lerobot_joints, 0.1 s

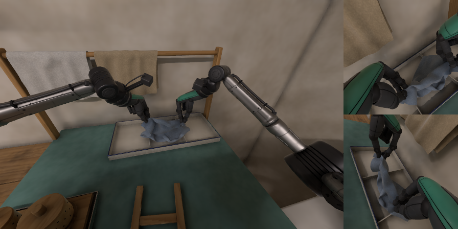R joints 70 34 -42 90 74 -86 0, 561 -102 128, -13 6 -99, 70 71 -5, 0, tips 14 40 125, 24 49 125, 6 52 126, -10 43 56, -22 42 51. L joints 97 43 -81 105 67 -67 67, 556 51 140, -2 -28 -96, -100 7 0, 0, tips 16 -41 123, 24 -53 125, 6 -53 124, -10 -43 56, -22 -42 51. Torso joints 242. Base. Head -6 26. Camera 149 -9 424, 83 -9 -55, -10 -100 1
{"right_j1.pos": 70.4, "right_j2.pos": 33.6, "right_j3.pos": -42.3, "right_j4.pos": 90.1, "right_j5.pos": 73.5, "right_j6.pos": -85.5, "right_j7.pos": -0.1, "right_grip.pos": 0, "right_thumb_x.pos": 14.4, "right_thumb_y.pos": 40.3, "right_thumb_z.pos": 125.4, "right_index_x.pos": 24.4, "right_index_y.pos": 48.9, "right_index_z.pos": 125.3, "right_middle_x.pos": 6.1, "right_middle_y.pos": 51.9, "right_middle_z.pos": 125.5, "right_ring_x.pos": -9.9, "right_ring_y.pos": 43.0, "right_ring_z.pos": 55.9, "right_little_x.pos": -21.9, "right_little_y.pos": 41.8, "right_little_z.pos": 50.9, "left_j1.pos": 97.0, "left_j2.pos": 43.2, "left_j3.pos": -81.0, "left_j4.pos": 105.2, "left_j5.pos": 66.8, "left_j6.pos": -67.4, "left_j7.pos": 66.9, "left_grip.pos": 0, "left_thumb_x.pos": 16.0, "left_thumb_y.pos": -40.7, "left_thumb_z.pos": 123.2, "left_index_x.pos": 23.7, "left_index_y.pos": -52.9, "left_index_z.pos": 125.4, "left_middle_x.pos": 6.2, "left_middle_y.pos": -53.1, "left_middle_z.pos": 123.8, "left_ring_x.pos": -9.7, "left_ring_y.pos": -42.8, "left_ring_z.pos": 55.8, "left_little_x.pos": -22.0, "left_little_y.pos": -41.7, "left_little_z.pos": 51.2, "t1.pos": 241.9, "forward.pos": 0.0, "left.pos": 0.0, "turn_left.pos": 0.0, "pan.pos": -5.6, "tilt.pos": 25.8}

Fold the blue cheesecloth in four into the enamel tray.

{"right_j1.pos": 70.8, "right_j2.pos": 33.8, "right_j3.pos": -42.2, "right_j4.pos": 90.2, "right_j5.pos": 73.0, "right_j6.pos": -86.0, "right_j7.pos": 1.9, "right_grip.pos": 0, "right_thumb_x.pos": 16.3, "right_thumb_y.pos": 58.6, "right_thumb_z.pos": 118.6, "right_index_x.pos": 21.5, "right_index_y.pos": 42.2, "right_index_z.pos": 122.4, "right_middle_x.pos": 5.5, "right_middle_y.pos": 44.0, "right_middle_z.pos": 121.6, "right_ring_x.pos": -10.0, "right_ring_y.pos": 43.3, "right_ring_z.pos": 55.7, "right_little_x.pos": -21.4, "right_little_y.pos": 41.4, "right_little_z.pos": 51.3, "left_j1.pos": 97.1, "left_j2.pos": 43.3, "left_j3.pos": -80.9, "left_j4.pos": 105.5, "left_j5.pos": 67.0, "left_j6.pos": -67.5, "left_j7.pos": 66.8, "left_grip.pos": 0, "left_thumb_x.pos": 16.1, "left_thumb_y.pos": -51.5, "left_thumb_z.pos": 119.2, "left_index_x.pos": 21.8, "left_index_y.pos": -45.2, "left_index_z.pos": 122.4, "left_middle_x.pos": 5.9, "left_middle_y.pos": -49.4, "left_middle_z.pos": 121.7, "left_ring_x.pos": -9.8, "left_ring_y.pos": -43.0, "left_ring_z.pos": 55.5, "left_little_x.pos": -21.5, "left_little_y.pos": -41.6, "left_little_z.pos": 51.3, "t1.pos": 241.9, "forward.pos": 0.2, "left.pos": 0.0, "turn_left.pos": 0.0, "pan.pos": -5.6, "tilt.pos": 25.8}
